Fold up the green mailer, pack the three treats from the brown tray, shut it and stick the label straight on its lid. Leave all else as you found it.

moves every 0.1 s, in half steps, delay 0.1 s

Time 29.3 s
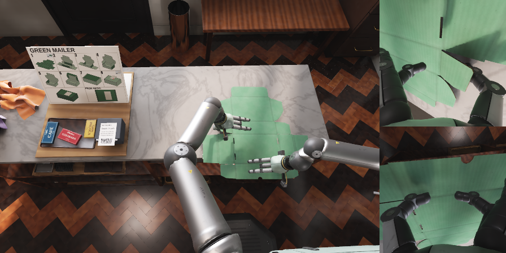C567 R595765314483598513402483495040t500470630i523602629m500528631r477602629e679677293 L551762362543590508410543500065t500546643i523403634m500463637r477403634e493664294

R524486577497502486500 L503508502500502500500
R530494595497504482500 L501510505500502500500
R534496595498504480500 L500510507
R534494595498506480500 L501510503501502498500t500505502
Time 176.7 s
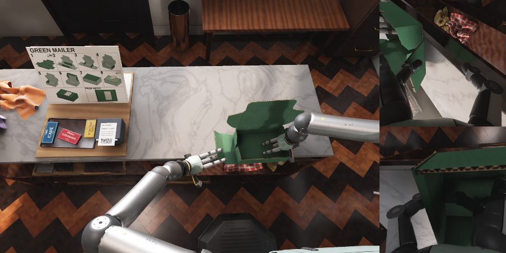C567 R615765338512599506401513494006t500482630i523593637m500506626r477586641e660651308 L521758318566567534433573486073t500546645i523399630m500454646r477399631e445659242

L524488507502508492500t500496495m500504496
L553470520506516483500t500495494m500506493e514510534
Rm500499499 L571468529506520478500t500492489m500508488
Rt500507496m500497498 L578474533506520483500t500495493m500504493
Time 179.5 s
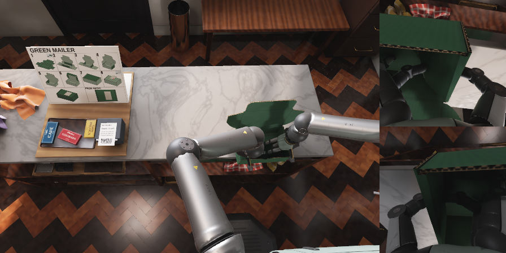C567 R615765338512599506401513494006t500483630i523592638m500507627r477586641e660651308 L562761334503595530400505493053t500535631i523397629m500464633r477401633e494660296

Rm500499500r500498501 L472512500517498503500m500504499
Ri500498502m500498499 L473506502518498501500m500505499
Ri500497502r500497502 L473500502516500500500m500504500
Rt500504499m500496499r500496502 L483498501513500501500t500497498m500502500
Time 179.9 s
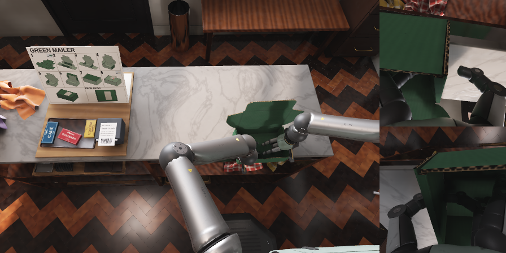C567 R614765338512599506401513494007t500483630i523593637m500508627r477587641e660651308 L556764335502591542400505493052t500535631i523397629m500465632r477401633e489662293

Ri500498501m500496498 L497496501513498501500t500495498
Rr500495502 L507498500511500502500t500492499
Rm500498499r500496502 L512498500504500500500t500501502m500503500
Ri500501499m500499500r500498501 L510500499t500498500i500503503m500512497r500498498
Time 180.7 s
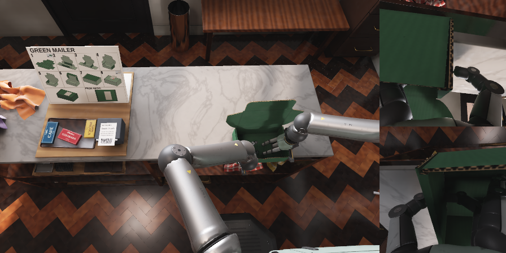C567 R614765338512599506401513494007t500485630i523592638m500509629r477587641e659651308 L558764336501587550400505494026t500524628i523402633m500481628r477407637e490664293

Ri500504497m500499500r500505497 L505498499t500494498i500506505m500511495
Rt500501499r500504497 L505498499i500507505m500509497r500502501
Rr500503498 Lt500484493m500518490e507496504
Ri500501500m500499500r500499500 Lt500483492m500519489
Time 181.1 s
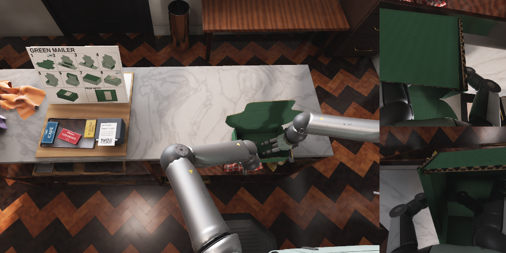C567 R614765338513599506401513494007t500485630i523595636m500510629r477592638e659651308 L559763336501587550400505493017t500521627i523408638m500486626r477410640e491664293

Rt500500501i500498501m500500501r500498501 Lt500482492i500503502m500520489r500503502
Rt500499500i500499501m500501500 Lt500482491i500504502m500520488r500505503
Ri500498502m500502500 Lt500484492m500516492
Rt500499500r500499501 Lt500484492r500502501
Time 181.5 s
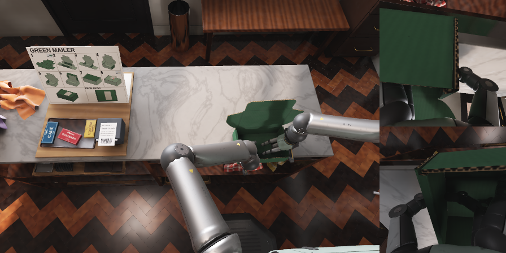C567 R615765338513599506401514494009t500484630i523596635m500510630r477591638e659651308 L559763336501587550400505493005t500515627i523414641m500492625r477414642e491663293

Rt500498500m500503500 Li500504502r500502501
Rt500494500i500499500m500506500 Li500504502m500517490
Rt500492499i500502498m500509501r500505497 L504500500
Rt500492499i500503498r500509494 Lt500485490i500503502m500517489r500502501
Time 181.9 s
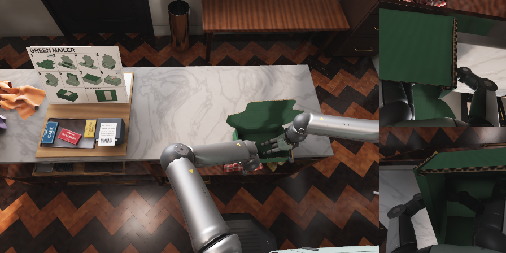C567 R614765338513599506401514494014t500482630i523595636m500513629r477590638e659651308 L559763336501587550400505494005t500515628i523417643m500492627r477416643e491663293

Rt500497499i500506495r500511491
Rt500500499i500507494r500508493
Ri500506494r500504496 Li500500499
Rm500501500r500503498
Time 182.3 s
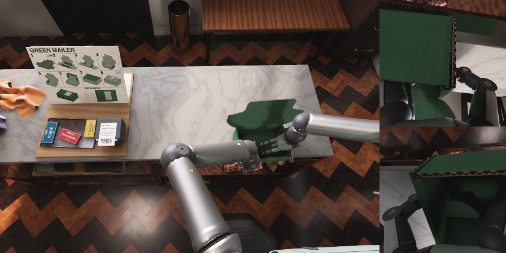C567 R614766338513599506401514494027t500476629i523599632m500520630r477599633e659651308 L559763336501587550400505494004t500514628i523419645m500492627r477418644e491663293

Ri500502499
R501486498501500505500t500497500m500504500r500504496 L501504498i500502501r500501500
R503470499503500514500t500495500m500506500r500502498 L501506498
R504460500506500517500i500499501r500502498 L501508498
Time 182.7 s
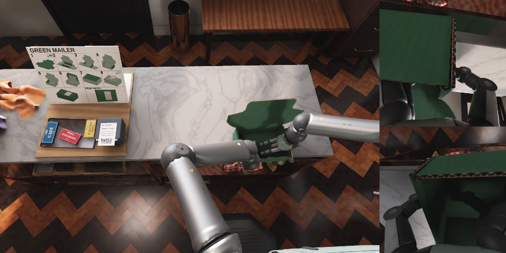C567 R614765338512599506401513494027t500477629i523604628m500521630r477601631e660651308 L559763336501586550400505494005t500514628i523420644m500492627r477418644e491663293

R505462499507498520500t500500501m500500501e559474487 L501512498500500500500r500503501
R504460498504494521500t500498500m500502500
R502454497502486520500t500495501m500505500
R500450496499482521500t500491502m500509502
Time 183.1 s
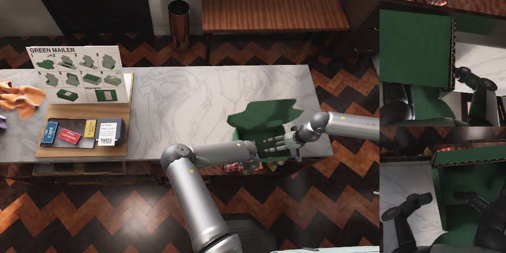C567 R615756338498599510400498492034t500473629i523603629m500525631r477603629e674645305 L559763336501586551400505494005t500514627i523422645m500492626r477421644e491663293

R499450495499482521500t500492505m500503502
R493458491500476516500t500499500m500500499
R488468488501466510500t500498500m500502500
R483474490501460505500t500496504m500506505
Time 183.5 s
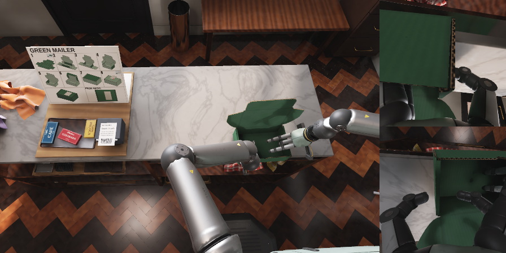C567 R614746336482598509404485477047t500466632i523603629m500531632r477603629e685640300 L559763336501586551400505494005t500514627i523422645m500491626r477421645e491663293

R480476490502458504500t500491509m500510510e493478503
R480476490503458502500t500490513m500507512
R483476490502458501500t500489510m500511510
R476482490505442503500t500489506m500511506
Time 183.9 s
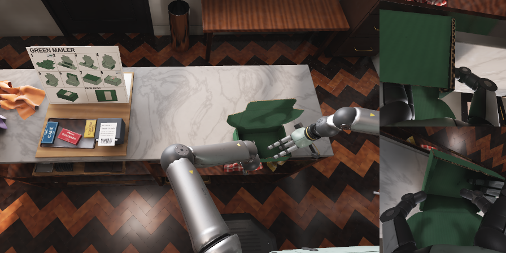C567 R610740334477597505416483448062t500460638i523603629m500539640r477603629e685636300 L559763336501586551400505494005t500514627i523422645m500491626r477421645e491664293

R466494491514418504500t500489503m500512503
R457498493519406504500t500489501m500512501e454482519
R452500495520402502500t500488500m500512500e444476523
R451500492520400502500t500488500m500512500e443478522
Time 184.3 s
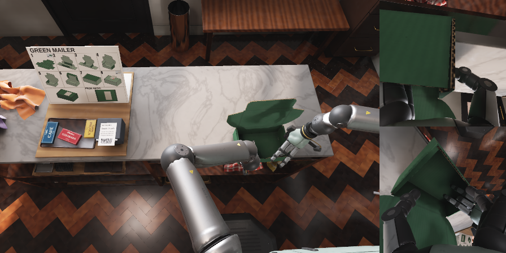C567 R603738332474597499458488410089t500446645i523603629m500553647r477603629e679632302 L559763336501586551400505494005t500514627i523422645m500491626r477421645e491664293

R452500487520402502500t500489500m500512500e445480518
R454500487519402504500t500489500m500512500e441482516
R456502488520402502500t500489500m500510500e438478514
R455506494512432503500e439490512
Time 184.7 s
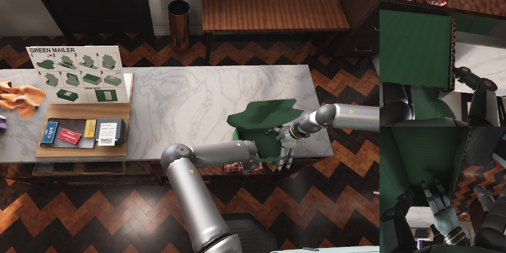C567 R592739330475597493532502405117t500433646i523603629m500568647r477603629e667627307 L559763336501586551400505494005t500514627i523422645m500491626r477421645e491663293

R451512496503472502500t500494499
R452514499498494499500
R451514501 L502510497
R451512501497502501500t500499500
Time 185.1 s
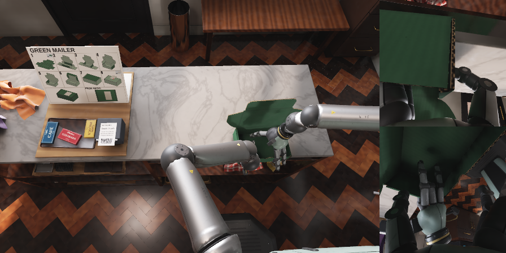C567 R582741329477597490560506420126t500425645i523603629m500574647r477603629e654627309 L559763336501586551400505494005t500514627i523422645m500491626r477421645e491664293

R452512499
R466508498497500501500
hold
hold
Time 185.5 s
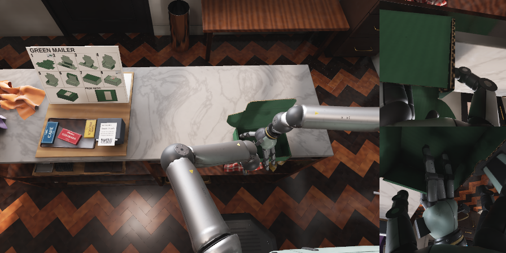C567 R572744329477597488560504420126t500424645i523603629m500574647r477603629e645631310 L559763336501586551400505494005t500514627i523422645m500491626r477421645e491664293

hold
hold
hold
hold
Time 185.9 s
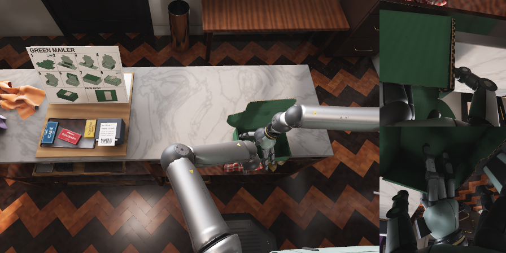C567 R572744329477596488559504420126t500424645i523603629m500574647r477603629e645631310 L559763336501586551400505494005t500514627i523422645m500491626r477421645e491664293

R503502502
R505502503
hold
hold
R500500500
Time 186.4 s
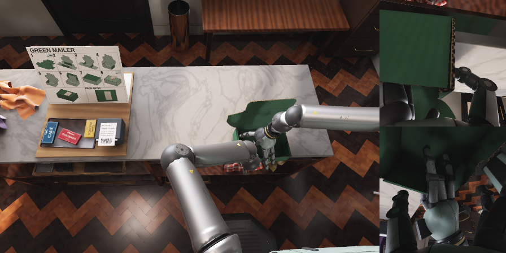C567 R572744330477596488559504420126t500424645i523603629m500574647r477603629e645632310 L559763336501586551400505494005t500514627i523422645m500491626r477421645e491664293

R497512501 Lt500489494i500501500m500514492r500501501
R492522502 Lt500491496m500511495
R493522503 Lt500493497m500508497
R500518500 Lt500494498m500506498r500501500
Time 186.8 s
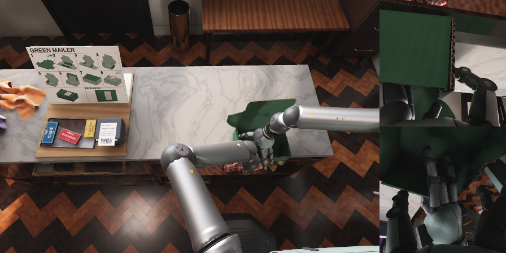C567 R571747330477596488559504420126t500424645i523603629m500574647r477603629e644634310 L559763336501586551400505494005t500514627i523423645m500491626r477422645e491664293

R507518500 Lt500495498m500505498
R513520498 Lt500496499m500504499
R513520498
R510520499t500503501 Lt500497499m500503499
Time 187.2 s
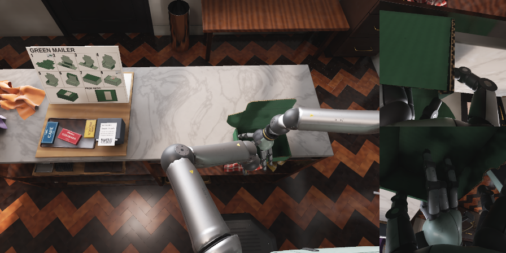C567 R572750331475596489560507420126t500421644i523603629m500574647r477603629e644636310 L559764336501586551400505494005t500514627i523423645m500491627r477423645e491664293

R508520498t500505502
R510522499t500506502
R508520498t500508503 Lm500503500
Rt500509504 Lt500497500
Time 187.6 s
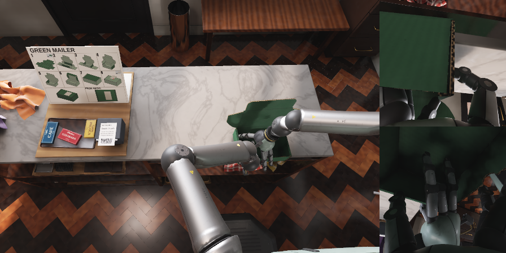C567 R573751331473596491560509420126t500419642i523603629m500574647r477603629e646637310 L559764336501586550400505494005t500514627i523423645m500491627r477423645e491664293

Rt500511505
Rt500512505 Lt500498500
Rt500513506 Lm500503499
Rt500514506
Rt500515506
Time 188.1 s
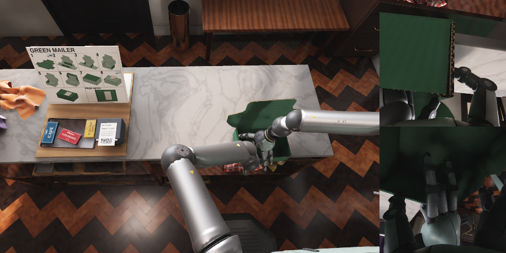C567 R573751331473596492559510420126t500419643i523603629m500574647r477603629e647637310 L559764336501586550400505494005t500514627i523423645m500491627r477423645e491664293

Rt500516506
Rt500517506
R501516494 Lt500496499m500505498
R497518493t500517507
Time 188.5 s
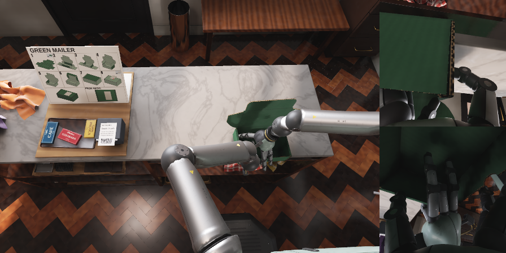C567 R572751331473596492559510420126t500421643i523603629m500574647r477603629e647637310 L559764336501586550400505494005t500514627i523423645m500491627r477423645e491664293

R498520492t500517506
R502524492t500517506
R505526491t500517506
R505528491t500518506 Lt500497500m500503499
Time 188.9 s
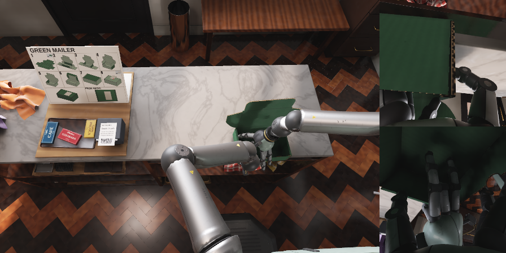C567 R572751331472596493558511420126t500423644i523603629m500574647r477603629e647637310 L559764336501586550400505494005t500514628i523423645m500491627r477423645e491664293

Lt500499500m500501500
Lt500501500m500499500
Rt500519506
Lt500501500m500499500
Lt500501500m500499500
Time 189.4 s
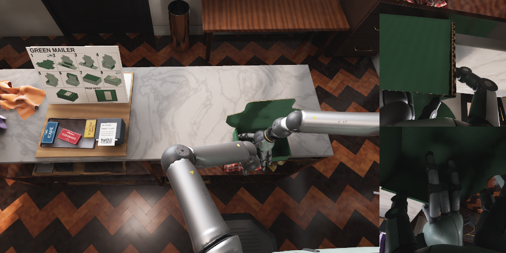C567 R572751331471596494558512420126t500423644i523603629m500574647r477603629e648638310 L559764336501586550400505494007t500516628i523423645m500491628r477423645e491664293

Rt500520506 Lt500503500m500497500
R503526490487498487500 Lm500497500
Lt500503500
R506526490
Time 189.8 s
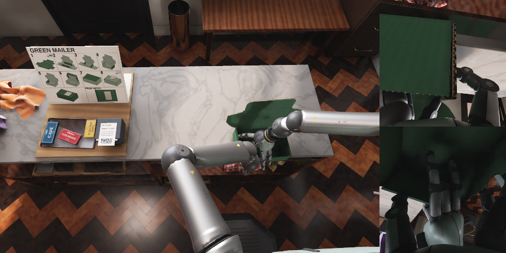C567 R571751332471596495558513419126t500424645i523603629m500574647r477603629e648637310 L559765336502586550400506494012t500518628i523423645m500488628r477423645e491664293

Lt500500499
Lt500499500
Lt500499500
Rt500520506
Li500499500
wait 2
R505514491t500520507
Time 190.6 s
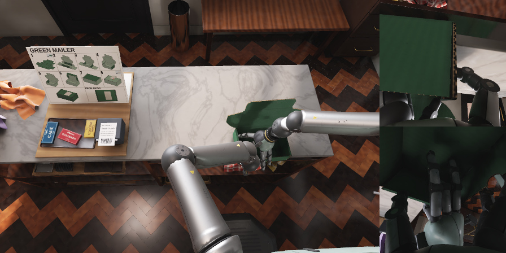C567 R572751331471596494558513419126t500424644i523603629m500574647r477603629e648637310 L559765336502586550400505494013t500518628i523422645m500487628r477423645e491664293

R504502493
R503490495
R505480491t500517505 Lt500498502i500476484m500499503r500474484
R516462489t500511503e494468499 Lt500495502i500476484m500502503
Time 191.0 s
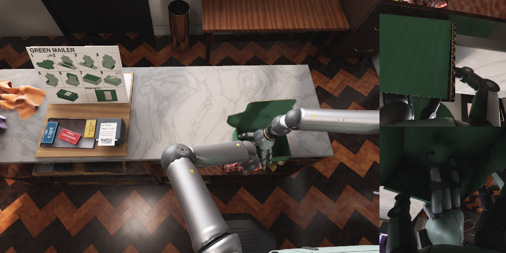C567 R572749332474596491559508419121t500435649i523603629m500574647r477603629e646635310 L559765336502587550400506494013t500518628i523421645m500487628r477423645e491664293

R529446490496500495500t500492497 Lt500495501
R551456489495508492500t500485495 Lt500495500m500504501
R567472489493518489500t500485495 Lt500500499m500505500
R572482489491522488500t500490496 Lt500498499m500504498
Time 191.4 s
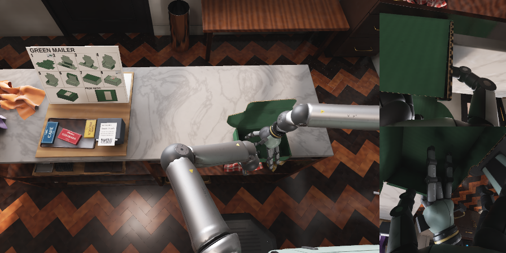C567 R580740330478597489555502417124t500432648i523603629m500574647r477603629e653627309 L559765336501586550400505494008t500514629i523398630m500489631r477398630e491664293

R572482489493522489500 Lt500493496i500504504m500511493r500503503
R570482488494522487500 Lt500488492i500506505m500517487r500506505
R569486490492522486500 Lt500487491m500519486
R569498497494526483500e517490494 Lt500487492i500506505m500519487r500506505
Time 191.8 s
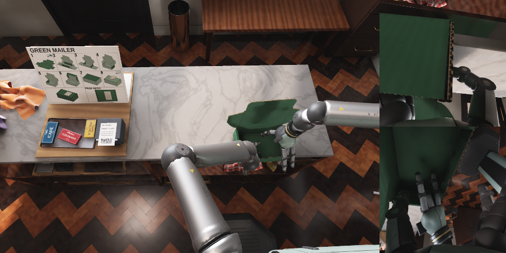C567 R594737328484598487542494409126t500426645i523603629m500574647r477603629e661624307 L559765336501586550400505494004t500513628i523400631m500491630r477400631e491664293

R572512504495528481500e518508497 Li500506505r500506505
R574516505496528479500e522526499 Li500507505r500506505
R571516505496526479500e512520500 Li500507505r500506505
R549518504498516487500
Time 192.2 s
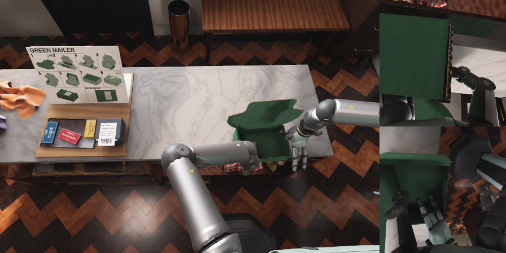C567 R610738328495599485521486403126t500425645i523603629m500574647r477603629e667625306 L559765336501586550400505494004t500513628i523407637m500491630r477407637e491664293

R522520499 Li500505503r500503502
R507514497
hold
hold
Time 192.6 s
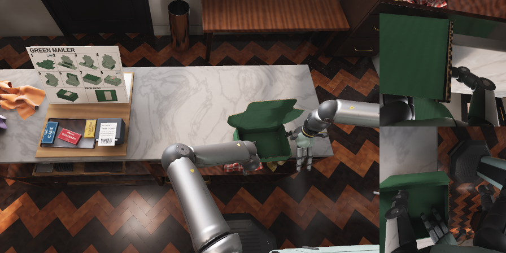C567 R617742329499599484513484402126t500425645i523603629m500574647r477603629e669628306 L559765336501586550400505494004t500513628i523414641m500491630r477413641e491664293

Li500502501
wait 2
R498498496 Li500502501
L499498497
hold
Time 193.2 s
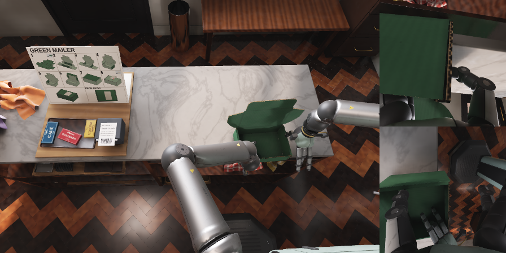C567 R617742329499599484513485402126t500425645i523603629m500574647r477603629e668628306 L559765336501586550400505494004t500513628i523417643m500491630r477413641e491664293

Li500502501
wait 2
R496506495
R493514496
R495516497
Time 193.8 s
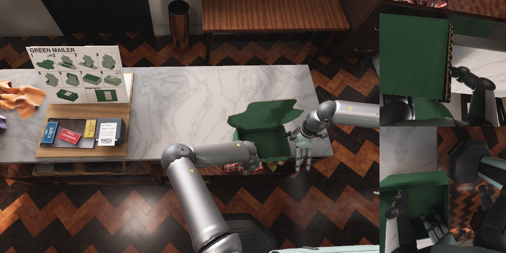C567 R616743329499599484513484402126t500425645i523603629m500574647r477603629e668628306 L559765336501586550400505494004t500513628i523418644m500491630r477413641e491664293

R499516497
R502516497
R503514495
R503516495
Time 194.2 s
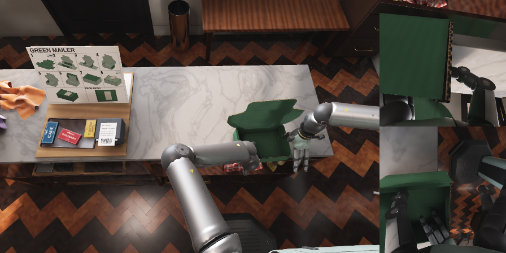C567 R616747329499599485514485402126t500424645i523603629m500574647r477603629e667630307 L559765336501586550400505494004t500512628i523418644m500491630r477413641e491664293

R505516496
R504514498
R505512496e502520501
R505508496
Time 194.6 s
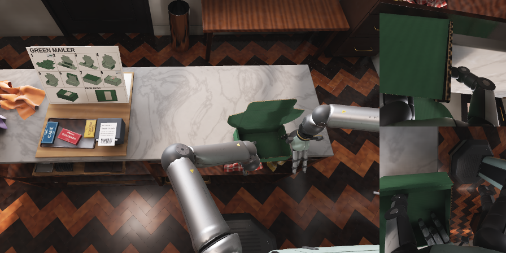C567 R616750328499599485514485402126t500424644i523603629m500574647r477603629e667632307 L559765336501586550400505494004t500512628i523418644m500491630r477413641e491664293

Rt500501501
hold
hold
R497490501
R491478499t500502501
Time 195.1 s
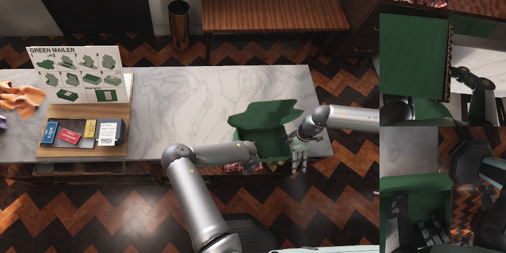C567 R616750328499599485514485402126t500423645i523603629m500574647r477603629e667634307 L559765336501586550400505494004t500512628i523418644m500491630r477413641e491664293

R494464499
R501456498 L499498497
R508468498t500500499
R510486499
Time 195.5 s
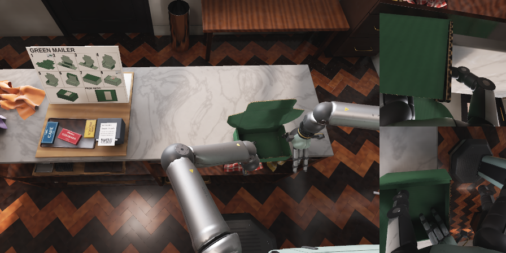C567 R615744329499599485513485402126t500425646i523603629m500574647r477603629e668630307 L559765336501586550400505494004t500512628i523418644m500491630r477413641e491664293

R510498499
R510500499t500499500
R507506497t500499500
R502512497
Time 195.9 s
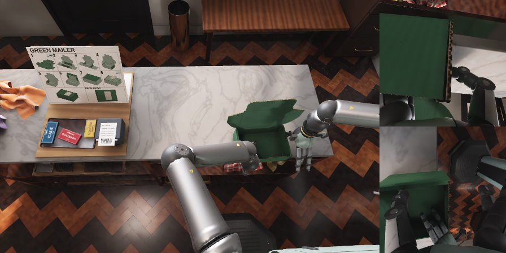C567 R617742329499599484513485402126t500425645i523603629m500574647r477603629e670629306 L559765336501586550400505494004t500512628i523418644m500491630r477413641e491664293

R499516497
R499516497
R501516498
R502520497
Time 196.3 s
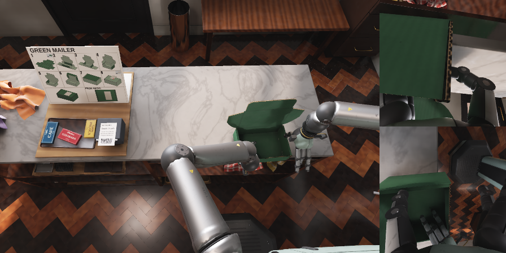C567 R617745329499599485513485402126t500424645i523603629m500574647r477603629e669631306 L559765336501586550400505494004t500512628i523418644m500491630r477413641e491664293

R504524498
R504528498
R504530498
R504534498t500501501
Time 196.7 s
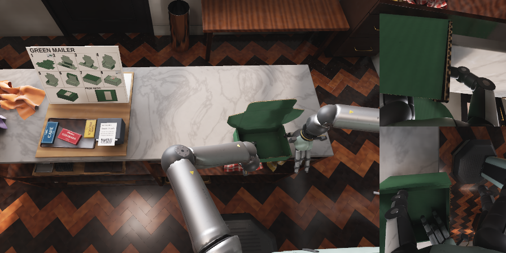C567 R617746328498599489513490401126t500424644i523603629m500574647r477603629e670632306 L559765336501586550400505494004t500512628i523418644m500491630r477413641e491664293

hold
R504532500t500502501
hold
Rt500504502
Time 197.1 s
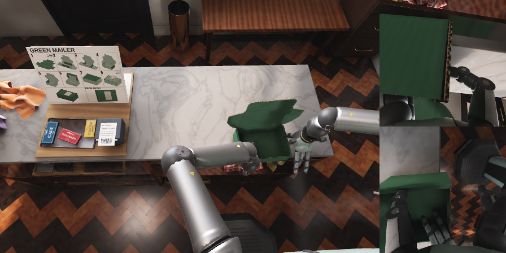C567 R617747328498600492513493401126t500422644i523603629m500574647r477603629e671632306 L559765336501586550400505494004t500512628i523418644m500491630r477413641e491665293

Rt500505502
Rt500507503
Rt500509504
Rt500511505
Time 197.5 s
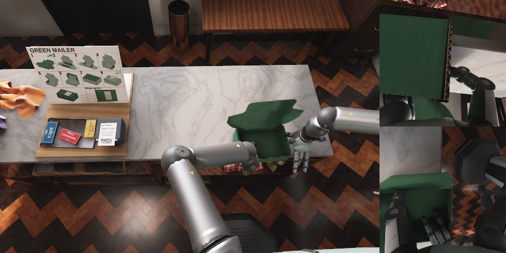C567 R616748329498600493513493401126t500418642i523603629m500574647r477603629e671633306 L559765336501586550400505494004t500512628i523418644m500491630r477413641e491665293

Rt500513505
Rt500514506
Rt500515506 Li500502500m500521486
R507512492t500515506 Lt500487491m500522484
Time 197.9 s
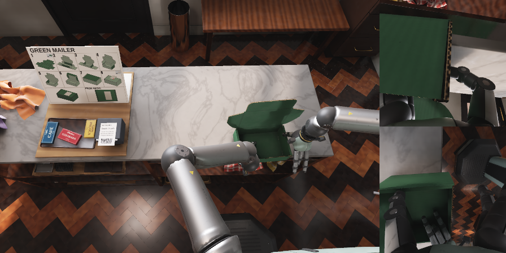C567 R616748329498600492514492401126t500419642i523603629m500574647r477603629e671633306 L559765336501586550400505494004t500512628i523418644m500491630r477413641e491664293

R504500493t500516507 Lt500486491i500502501
R504488493t500517507 Li500503501
R503478490t500514505
R510466487496494500500t500506501m500496500e507474497
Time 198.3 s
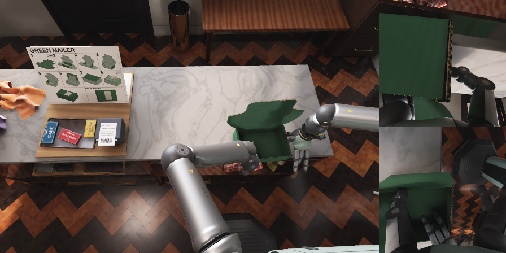C567 R616746330498599488514489402126t500425645i523603629m500574647r477603629e670632306 L559765336501587550400505494004t500512628i523420644m500491630r477413641e491664293

R518454485507484504500t500503498m500493500e534462486
R514464492512510507500t500503497m500490500e544480482
R501486505512554507500t500506498m500489500e537504485
R494500517510578506500t500507499m500489500
